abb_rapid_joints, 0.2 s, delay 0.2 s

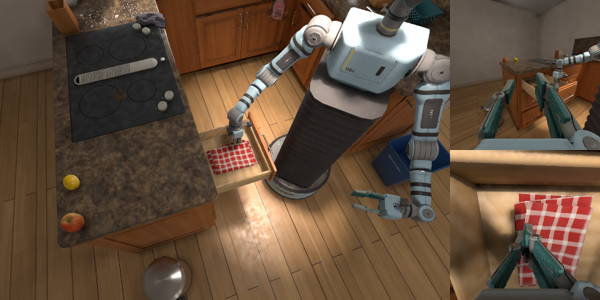R joints 6 29 66 36 -75 32, 319 -393 766, 3 9 -100, 71 70 9, 0. L joints 33 24 41 109 -94 77, 477 185 1041, 24 -97 0, -97 -24 0, 39. Torso joints 462. Camera 923 -159 1970, -39 -20 -90, -45 89 0
T_ROB_R: MoveAbsJ [6.0,29.1,66.2,35.8,-74.5,32.0], vmax, fine, tool0;
T_ROB_R: g_MoveTo 0.0;
T_ROB_L: MoveAbsJ [32.9,23.5,41.0,109.1,-94.0,77.0], vmax, fine, tool0;
T_ROB_L: g_MoveTo 39.5;
Set_torso [462.4];

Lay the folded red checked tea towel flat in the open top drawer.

T_ROB_R: MoveAbsJ [6.9,27.9,62.4,34.8,-71.9,30.4], vmax, fine, tool0;
T_ROB_R: g_MoveTo 0.4;
T_ROB_L: MoveAbsJ [33.0,23.5,40.9,109.1,-94.0,76.9], vmax, fine, tool0;
